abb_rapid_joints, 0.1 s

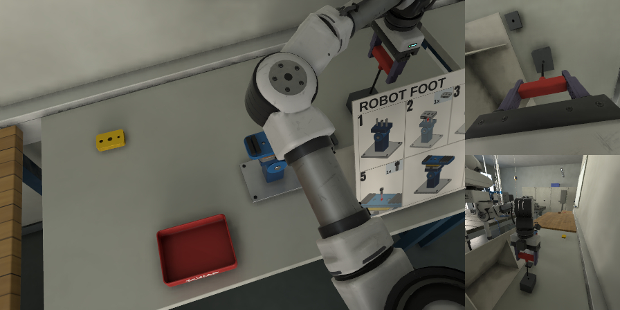R joints 4 107 93 83 -107 -89 -158, 639 -415 171, 0 0 -100, 95 -32 0, 75. Torso joints 606. Base. Camera 330 163 785, 45 -23 -86, -57 -82 -8
MoveAbsJ [3.8,107.1,93.2,83.0,-107.4,-88.9,-157.6], vmax, fine, tool0;
g_MoveTo 75.5;
Set_torso [605.7];
Set_base [0.0,0.0,0.0];

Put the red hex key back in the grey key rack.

MoveAbsJ [3.8,106.7,93.4,83.1,-107.1,-88.7,-157.6], vmax, fine, tool0;
g_MoveTo 65.6;
Set_base [0.1,0.0,0.0];
